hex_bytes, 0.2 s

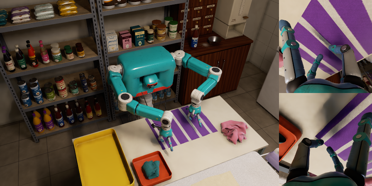R 145 1245 983, 0 100 0, 93 0 37, 15, tips 0 -15 120, 96 0 109, 0 13 120, -95 0 110. L 362 1222 1160, 0 100 -1, -93 -1 -36, 25, tips 0 20 122, 95 0 110, 0 -19 123, -93 0 111. Base. Camera 1307, -1 64 76, 100 2 0

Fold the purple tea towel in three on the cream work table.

8037DE822800800800CD38007B282D8178007EC80086E83F7E38007E66E597180A800800800EA78007DD7EF7F08008098008307E5819800812800800800
